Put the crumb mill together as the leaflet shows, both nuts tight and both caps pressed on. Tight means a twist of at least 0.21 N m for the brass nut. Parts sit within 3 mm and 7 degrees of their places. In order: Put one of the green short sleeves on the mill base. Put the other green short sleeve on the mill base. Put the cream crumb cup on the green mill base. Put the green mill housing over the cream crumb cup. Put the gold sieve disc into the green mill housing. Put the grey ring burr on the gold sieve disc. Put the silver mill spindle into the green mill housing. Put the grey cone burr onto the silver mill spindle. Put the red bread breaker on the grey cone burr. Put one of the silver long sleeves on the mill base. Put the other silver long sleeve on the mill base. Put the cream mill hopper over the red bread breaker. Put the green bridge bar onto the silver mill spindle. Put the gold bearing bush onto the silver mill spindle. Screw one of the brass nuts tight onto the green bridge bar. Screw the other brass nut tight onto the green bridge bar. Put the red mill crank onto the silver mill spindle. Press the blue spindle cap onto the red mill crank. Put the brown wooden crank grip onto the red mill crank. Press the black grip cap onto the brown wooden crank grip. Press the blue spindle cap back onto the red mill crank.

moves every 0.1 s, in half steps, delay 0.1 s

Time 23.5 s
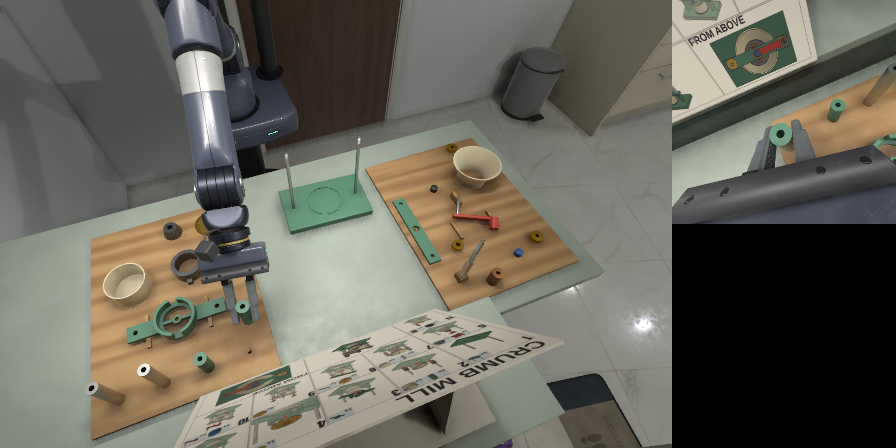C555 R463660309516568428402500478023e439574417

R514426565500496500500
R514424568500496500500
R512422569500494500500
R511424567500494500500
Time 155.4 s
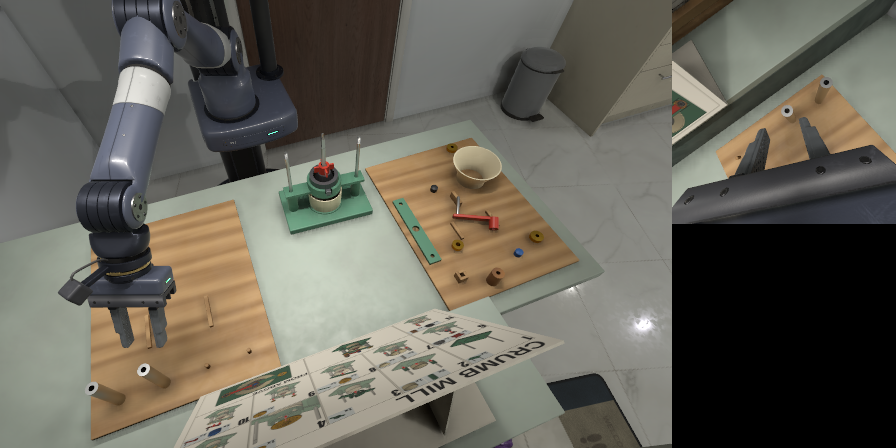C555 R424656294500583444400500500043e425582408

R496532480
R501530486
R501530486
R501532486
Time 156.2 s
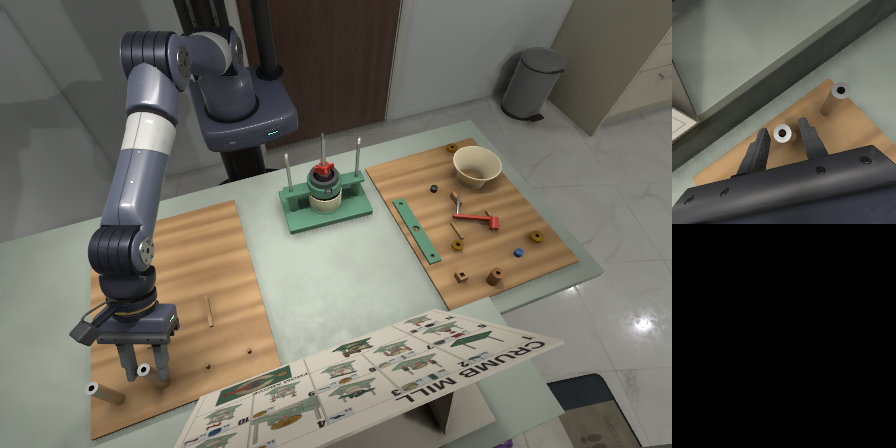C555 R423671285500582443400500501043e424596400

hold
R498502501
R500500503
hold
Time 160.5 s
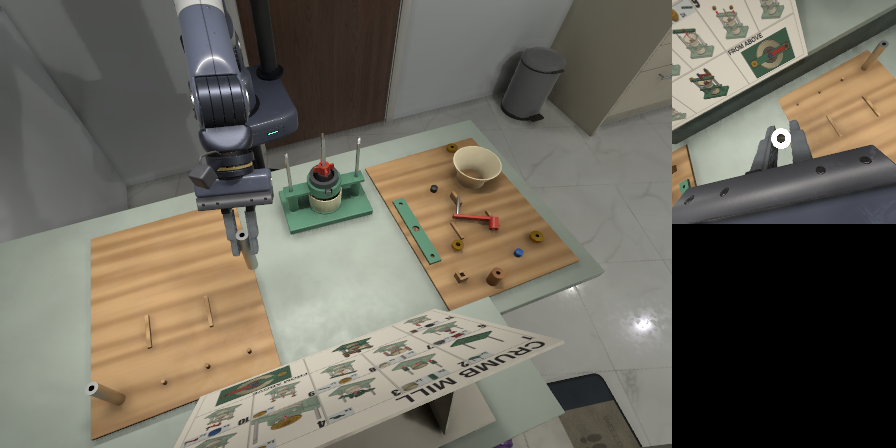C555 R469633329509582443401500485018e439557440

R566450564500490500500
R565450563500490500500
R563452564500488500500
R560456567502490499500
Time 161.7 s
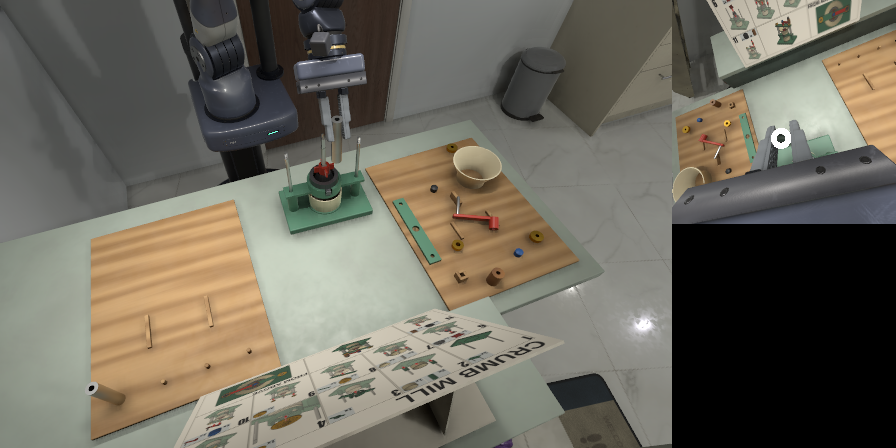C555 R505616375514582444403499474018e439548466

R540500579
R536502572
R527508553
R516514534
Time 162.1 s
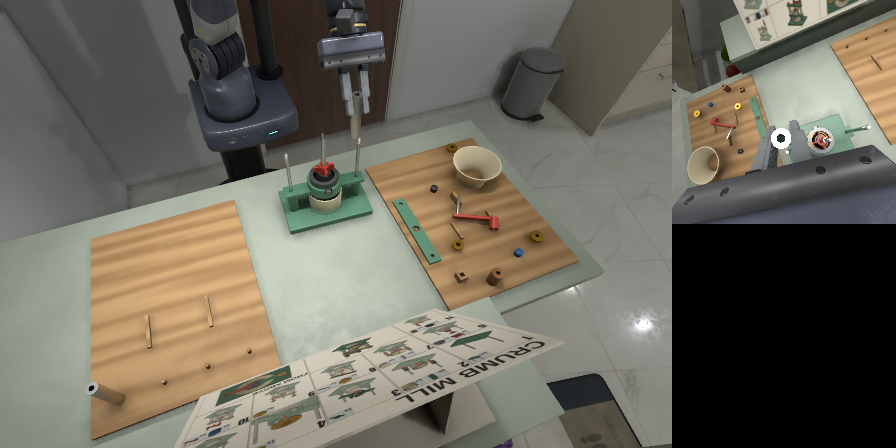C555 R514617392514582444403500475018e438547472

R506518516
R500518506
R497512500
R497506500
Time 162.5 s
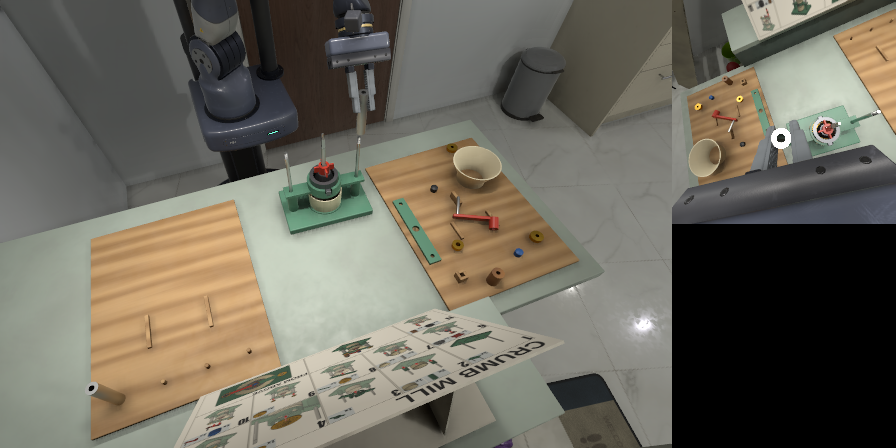C555 R516620397514582445403500475018e439547472

hold
hold
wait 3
R497500497
hold
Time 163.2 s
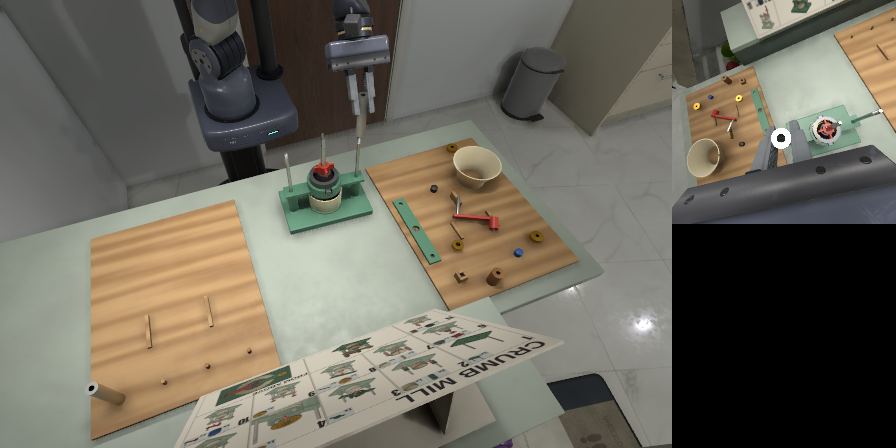C555 R516621397514582445403500475018e439547472

R497498500
hold
hold
R497500500
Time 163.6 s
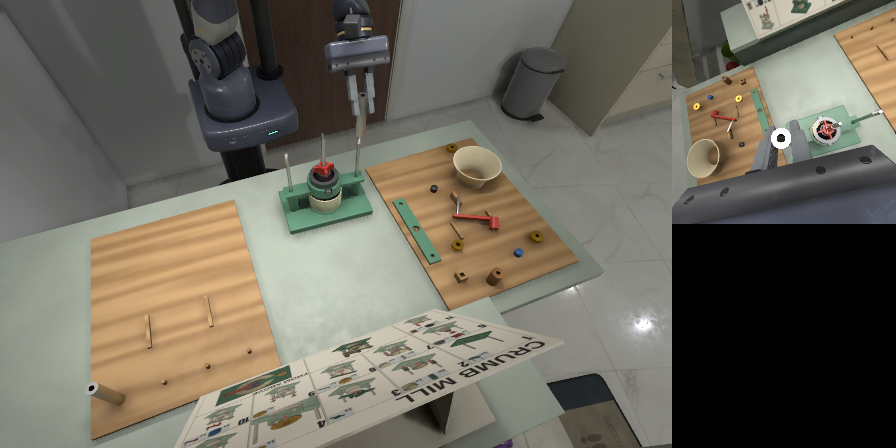C555 R516621397514582445403500475018e439547472

hold
R496502501
R496504501
R497506500
R497508500
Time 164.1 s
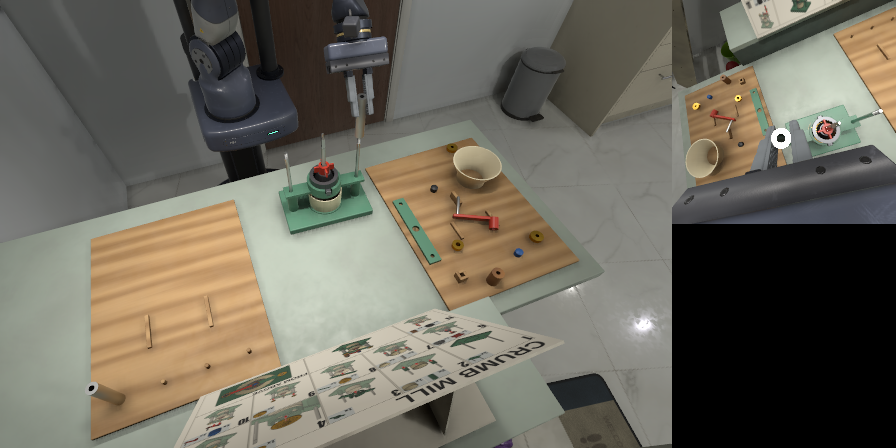C555 R516622397514582445403500475018e439547472

R497510500
R497510500
R497512500
R497518500
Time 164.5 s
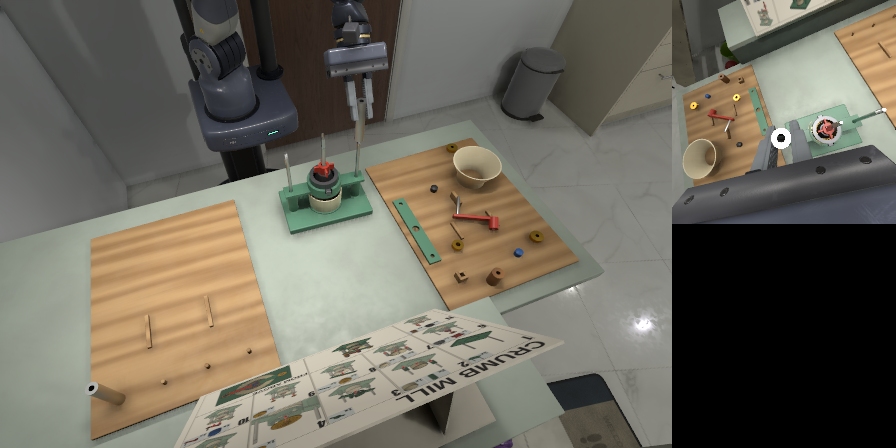C555 R515625397514582445403500475018e440548472

R497528500
R497538500
R497548500
R500550500
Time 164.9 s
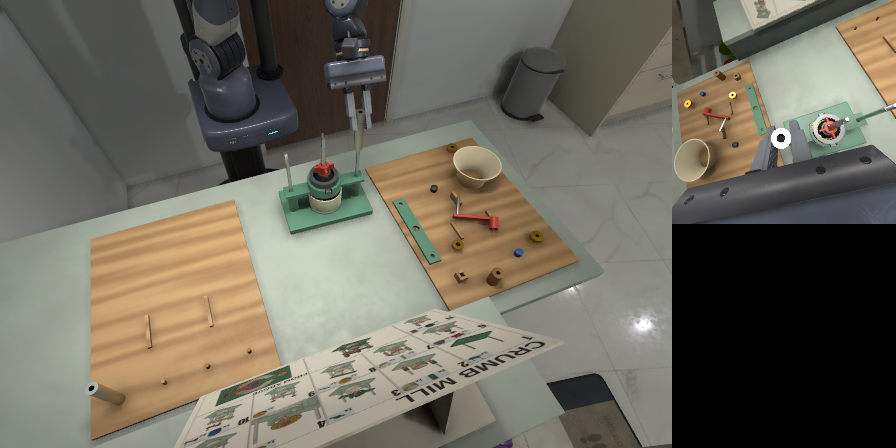C555 R515634396514582445403500475018e443548470

R498550501
R498550501
R498550501
R497548503
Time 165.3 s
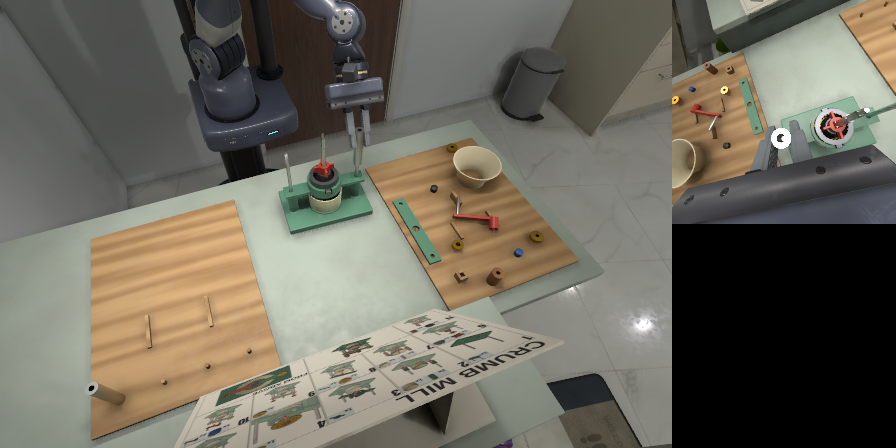C555 R515644396514582445403500475018e446549467

R497536503
R497526500
R497516500
R498512501
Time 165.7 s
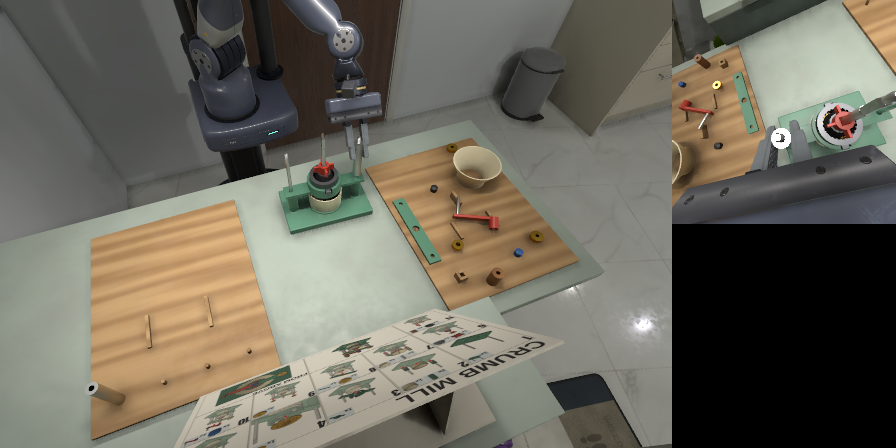C555 R515652397514582445403500475018e450551465

R500506500
R499502498
hold
hold
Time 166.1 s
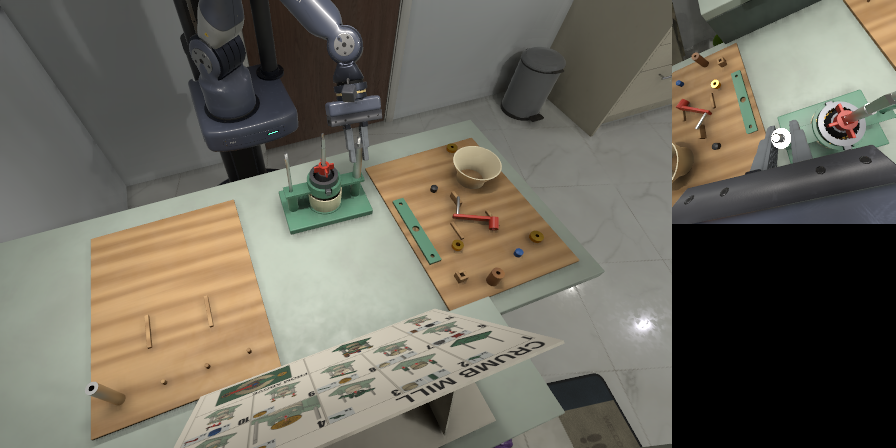C555 R516653396514582445403500475018e452552464

R498498501500500500522
hold
hold
hold
R497500500
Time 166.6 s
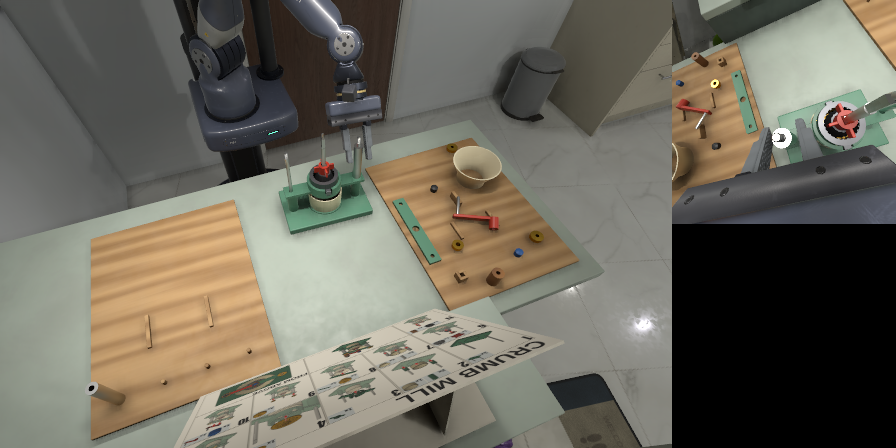C555 R516653397514582445403500475038e452552464

hold
hold
hold
R497496503
R497490505
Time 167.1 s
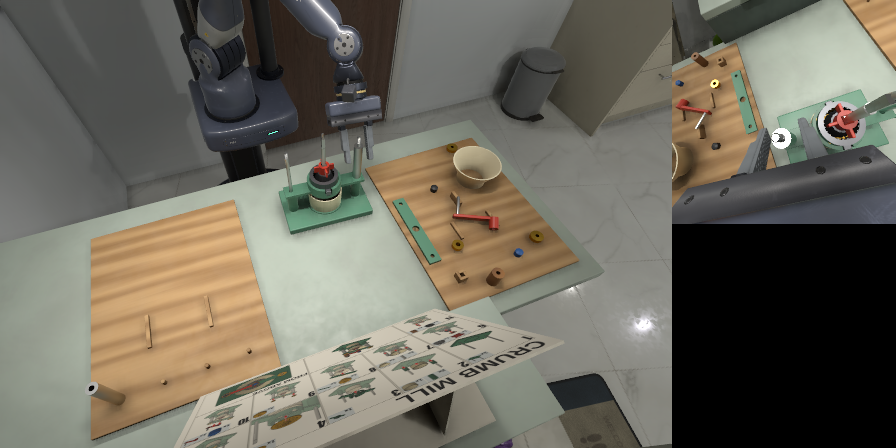C555 R515653397514582445403500475040e452552464

R495476512
R494466518
R491458523
R490454522
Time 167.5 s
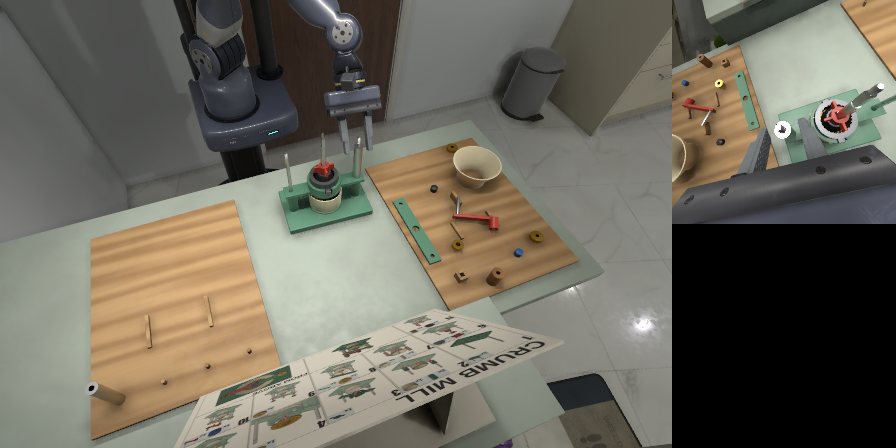C555 R515648400514582445403500475040e448550467

R486448512500498500500
R484442500500496500500
R480434489500494500500
R476432478500494500500
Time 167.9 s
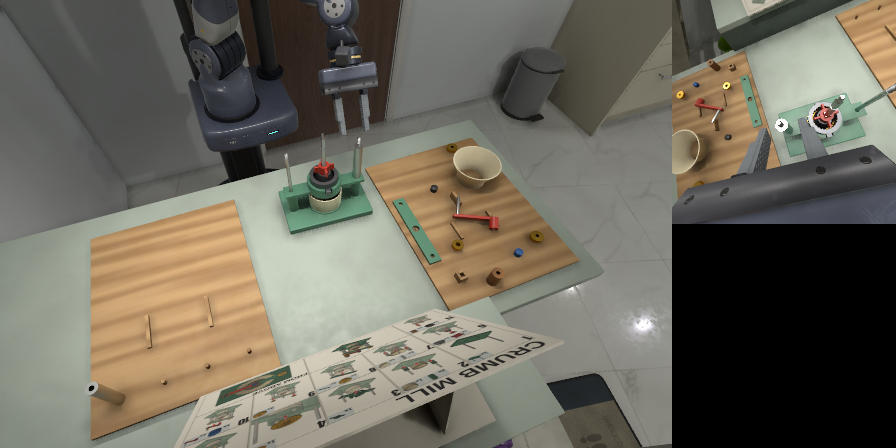C555 R512636402516582445404500473040e440548472

R468440469500494500500
R459452464499496498500
R445470455496500498500
R432488445496504498500
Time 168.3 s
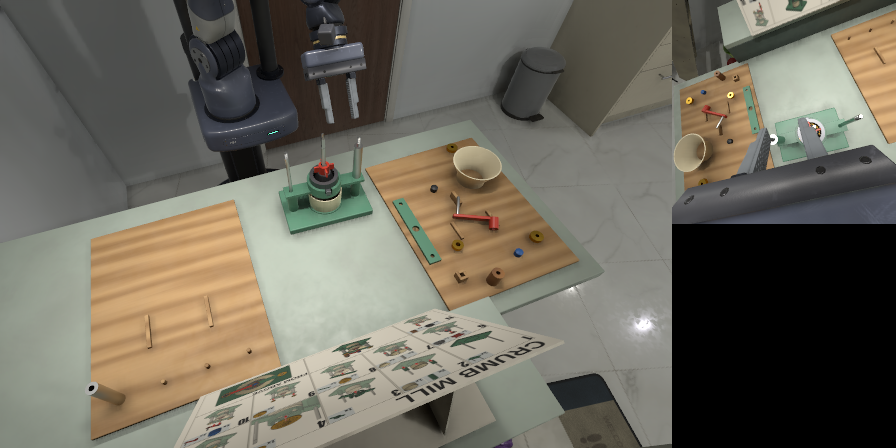C555 R504624395518582445405501469040e432546475

R422498440497506500500
R418498442497506500500
R416498440496504498500
R416498440496504498500
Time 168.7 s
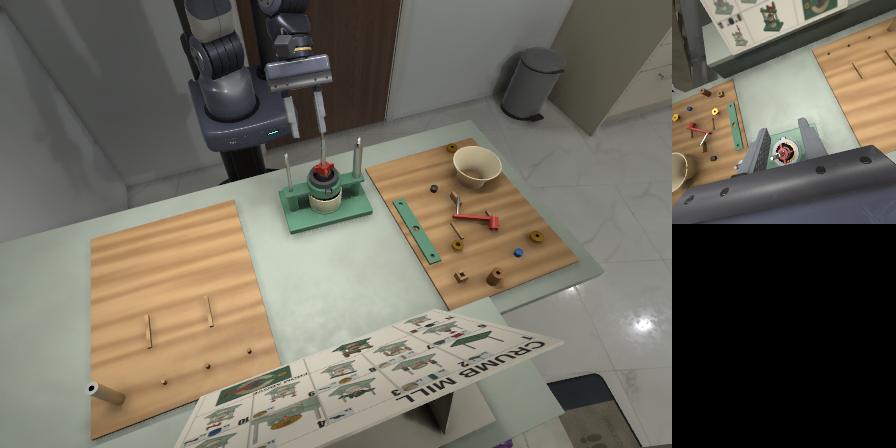C555 R488623382517580443404501472040e428546477

R421500442494506500500
R425500441496506501500
R424500439496504501500
R424500439496504501500
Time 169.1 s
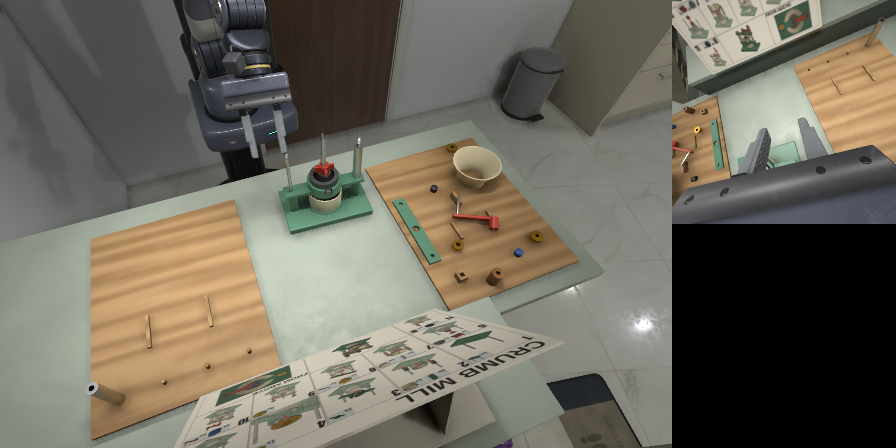C555 R468623366516578440403500476040e428546474

R424502439497504500500
R425504438496504498500
R431514433494508500500
R437526427496512501500
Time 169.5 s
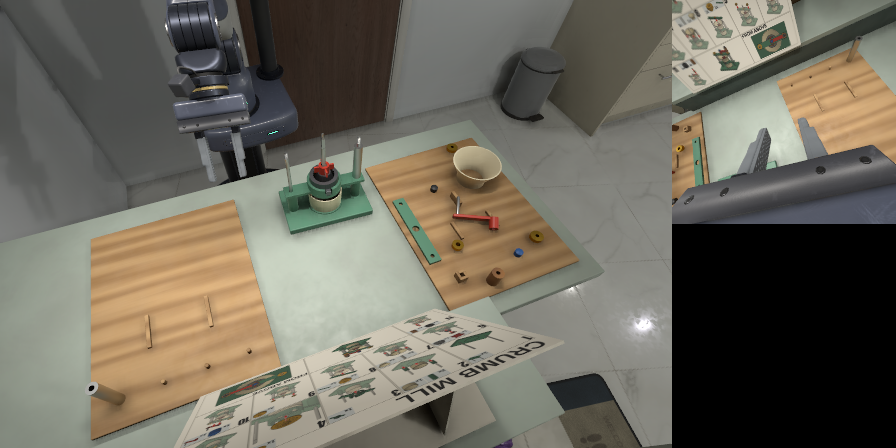C555 R454624354514577437402501478040e428547469

R443536425498514501500
R443538425497514500500
R444536427497514500500
R447534430497512500500
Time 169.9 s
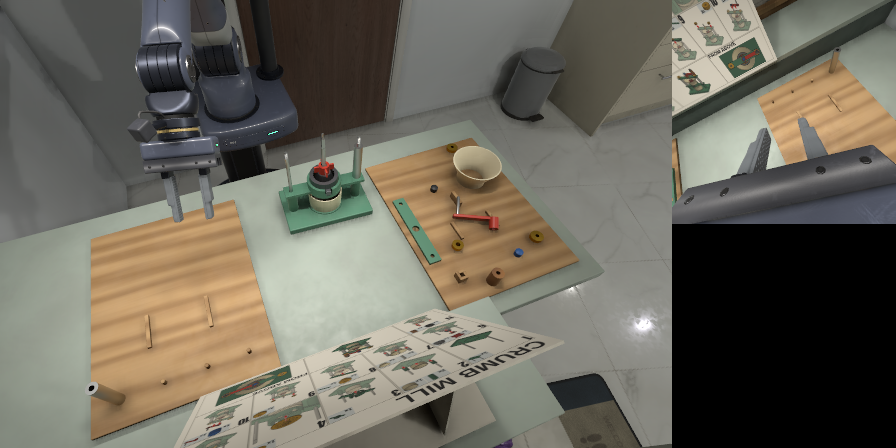C555 R440633335507575435401500489040e428551450

R450536430497512500500
R448538428496512501500
R450538427496510501500
R451536431497510500500
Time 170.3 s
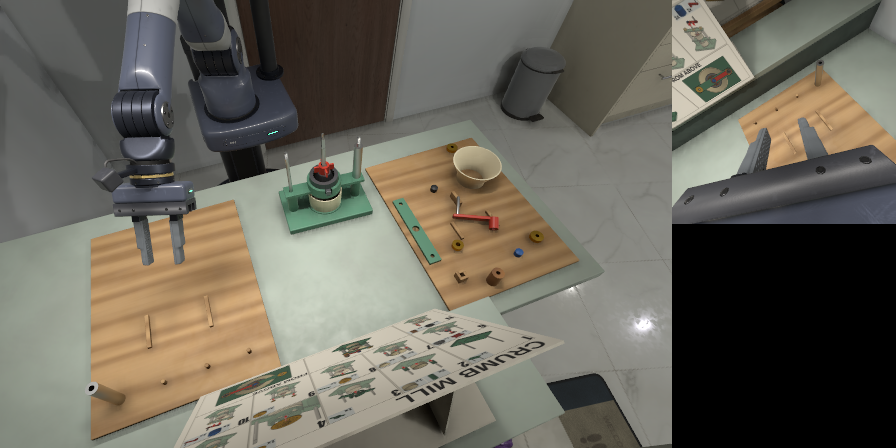C555 R430640321502574433400500497040e426557438

R450534433497510500500
R448534431497510500500
R448536428497508500500
R448536428497508500500
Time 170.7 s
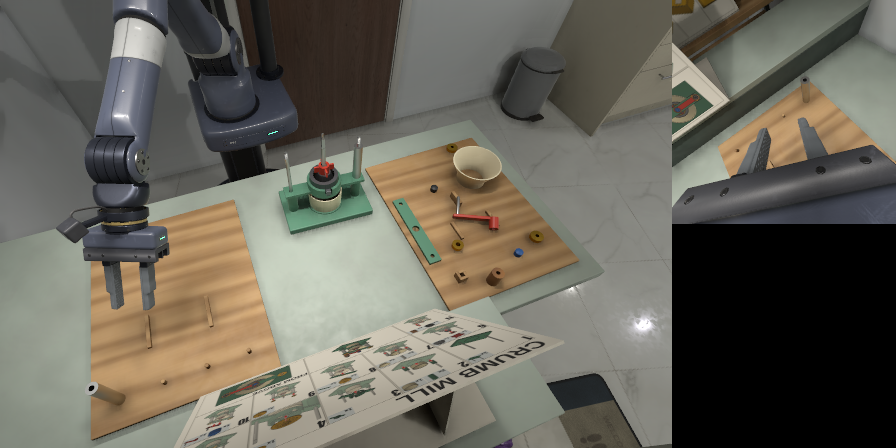C555 R418648305498573432400500504040e423567423

R450536430497508500500
R453534430496506501500
R463532442496504501500
R475530458498504501503
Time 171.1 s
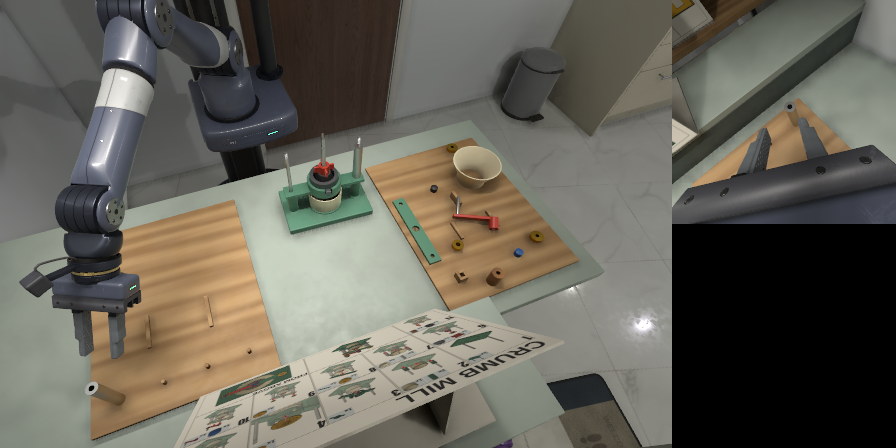C555 R407658288494572431400500509040e418584407

R487526469
R496524477500500500496
R497524481
R497526484
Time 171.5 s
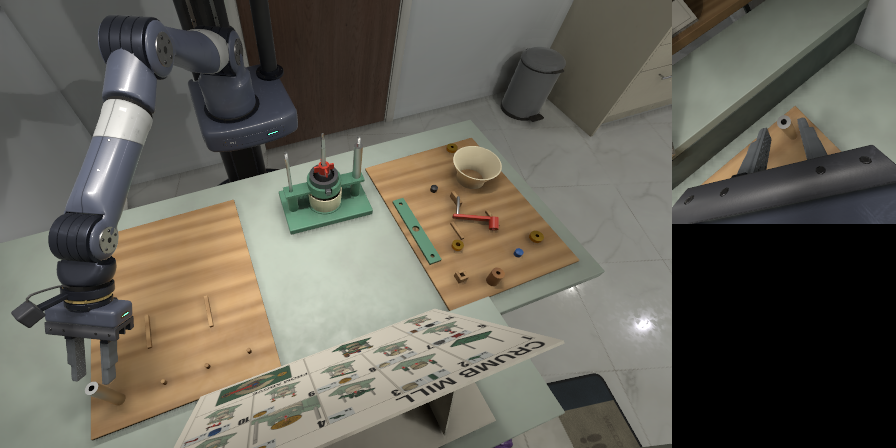C555 R405663282493572431400500510039e417591403

R497524484
R498524483
R497524484
R498520486
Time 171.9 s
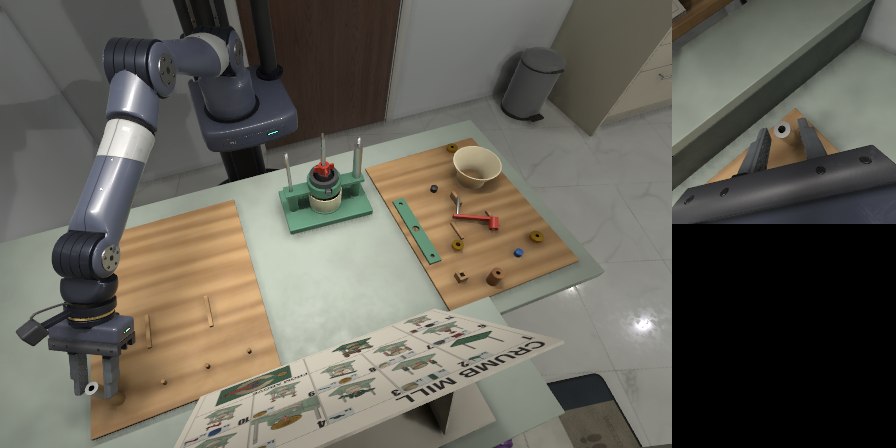C555 R404670278493573431400500510039e416600398

R498512491
R499506496
hold
hold
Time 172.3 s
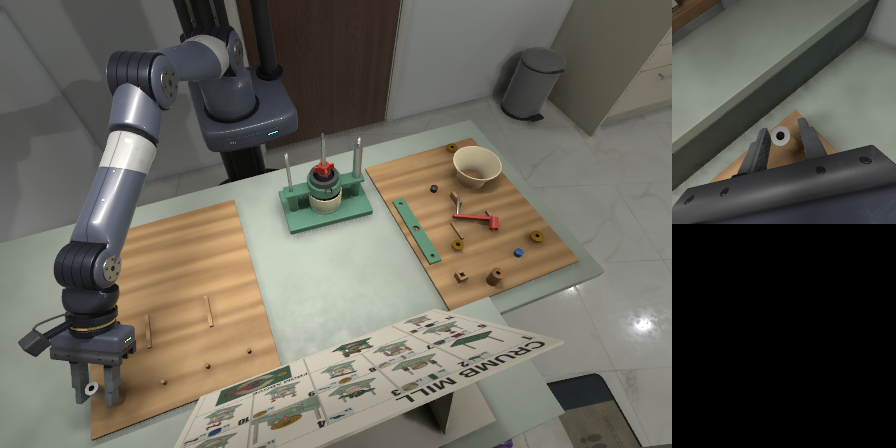C555 R404672276493572431400500510039e416603397

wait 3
R501498504
hold
R503498503
hold
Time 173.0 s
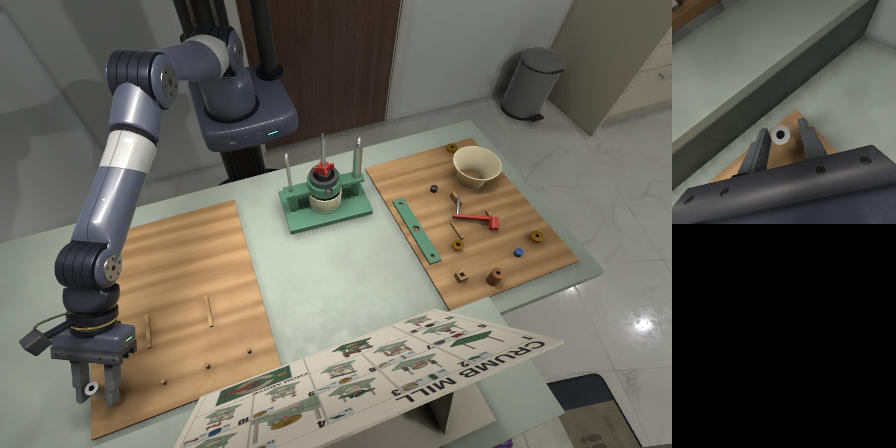C555 R404672277493572431400500510039e416603397

hold
R500496503499500498493
hold
R498498501
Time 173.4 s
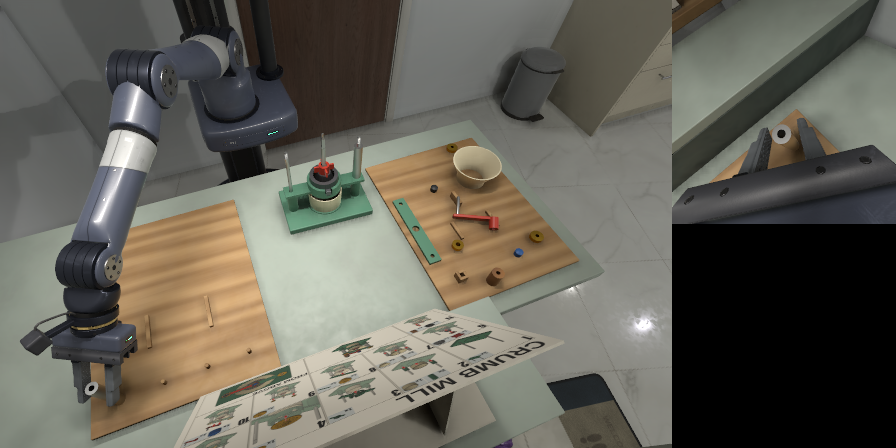C555 R404672277494572431400501510033e416602397

R498498501498500501493
hold
R501498502500500500493
R501498502
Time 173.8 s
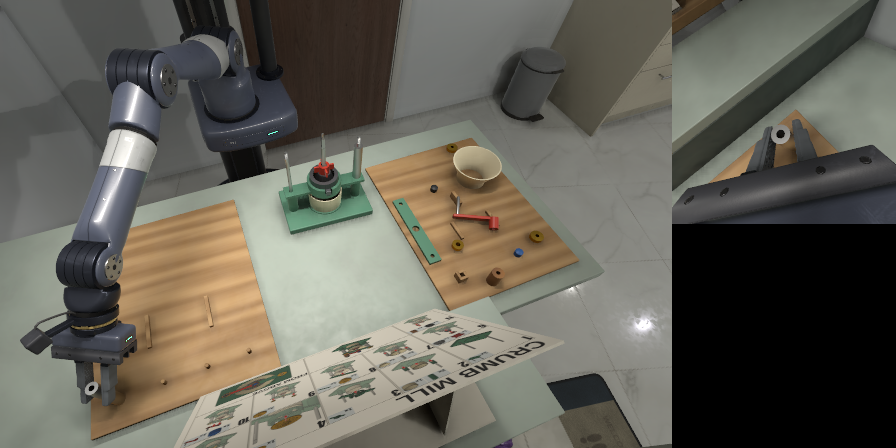C555 R404672277493572431400500510021e416602397

R500498503500500500493
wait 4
R501496502
R501490502
R501478502
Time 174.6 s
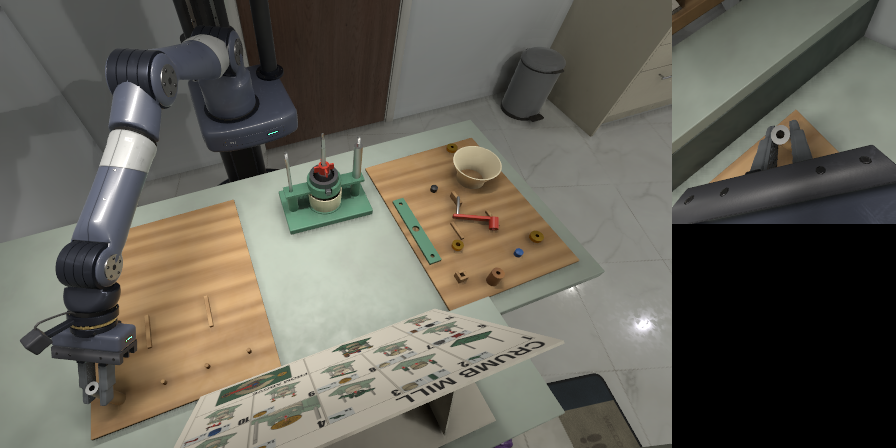C555 R404672277493572431400500510018e416602397

R501466502
R505458509
R513454521
R527450540500496500500
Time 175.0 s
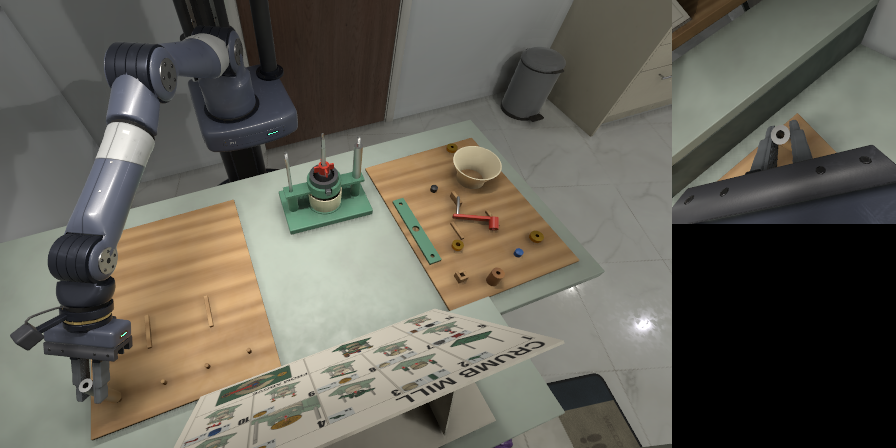C555 R405666277493572431400500510018e416599399

R541450557
R547450570500494500500
R547452573500492500500
R546452571502492499500
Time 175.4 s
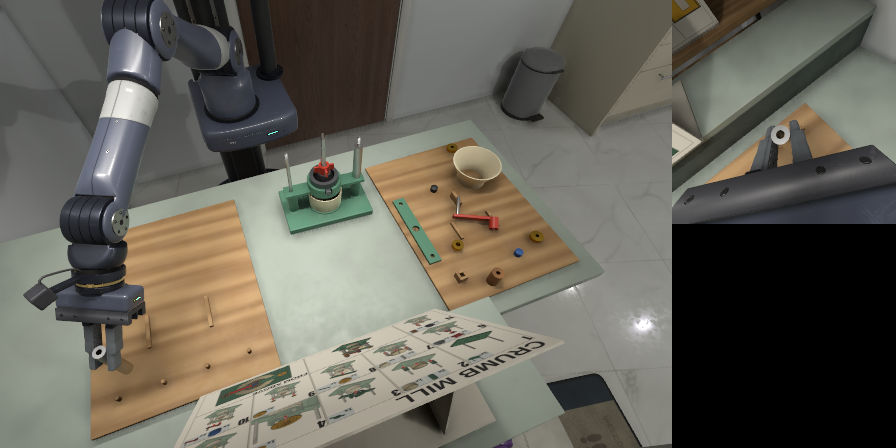C555 R413655288495571430400500507018e420582408

R547452573503494500500
R546452571501494502500
R546450571500492500500
R544452573502492499500
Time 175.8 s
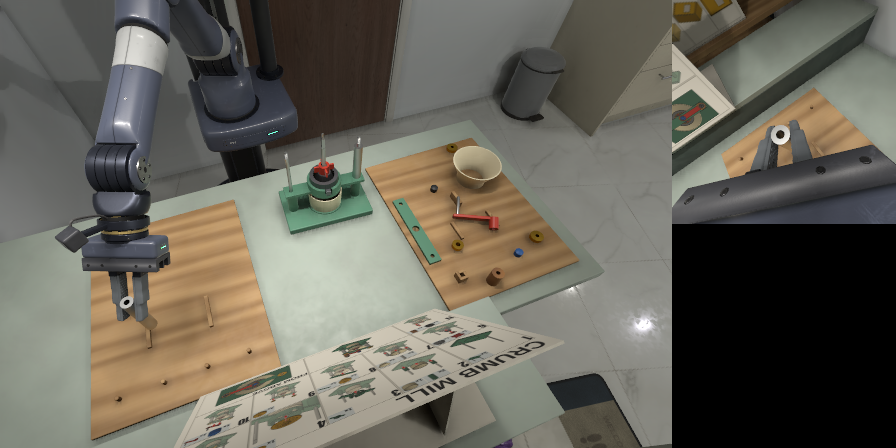C555 R423645304499572430400500501018e424567422

R546452571502490499500
R547452573500490500500
R549450574500490500500
R547450573500490500500
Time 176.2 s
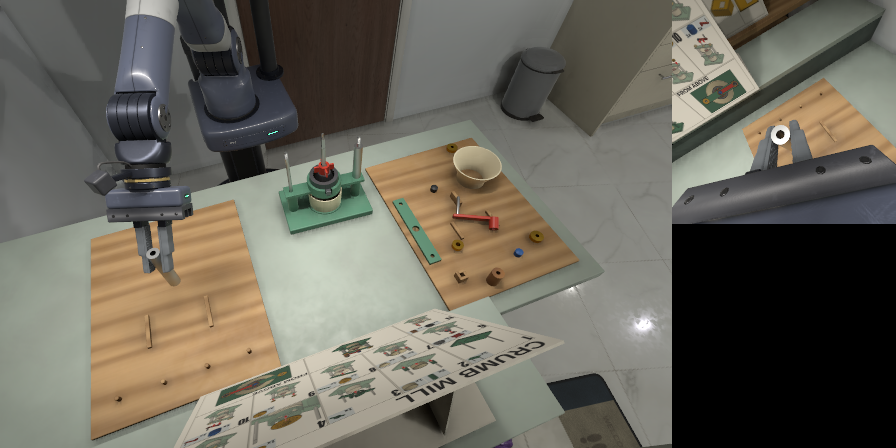C555 R433634320504572430400500495018e427557438

R547452570500490500500
R549452569502490499500
R550454570502488499500
R550462573500488500500
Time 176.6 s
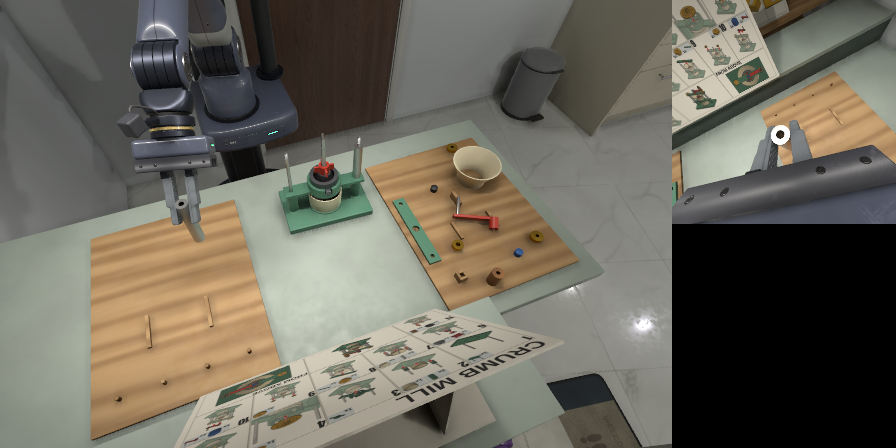C555 R444624336509572431401500487018e428550454

R550468573500486500500
R550482573500486500500
R550494573502486499500
R550496570502484499500
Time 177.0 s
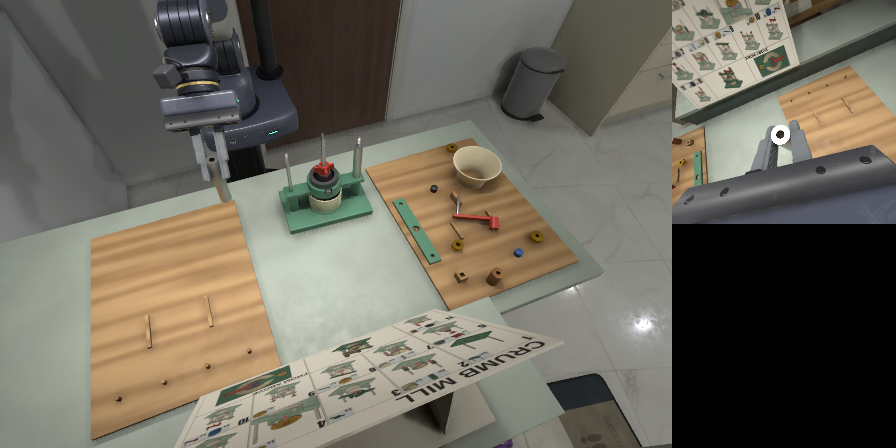C555 R455617352516571432403500477018e427547469

R550494570500484500500
R550494570500482500500
R550496570502482499500
R550496570502482499500
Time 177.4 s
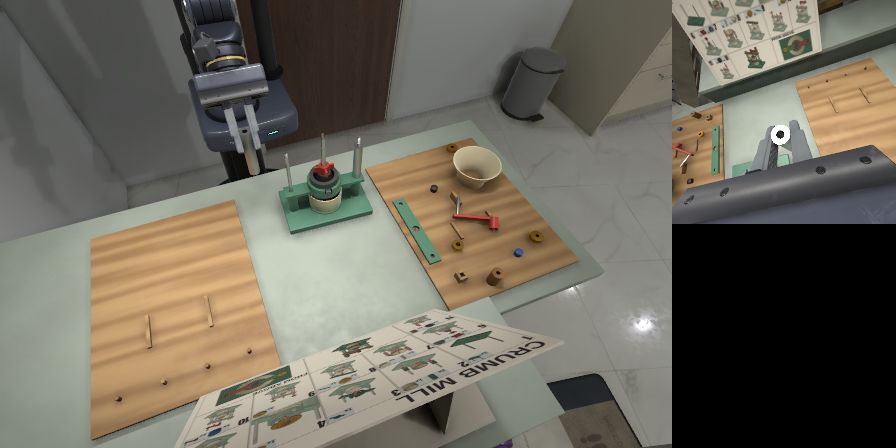C555 R467616368524571434406500466018e425546481

R550498570500482500500
R540504555500484500500
R526510536502488499500
R513516518
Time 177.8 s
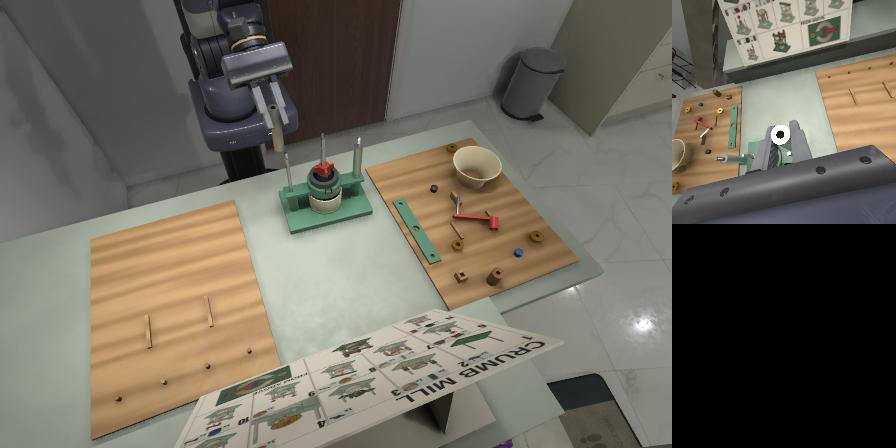C555 R477616382532571438411500454018e420546489

R504518507
R498514501
R499506498
R499502498
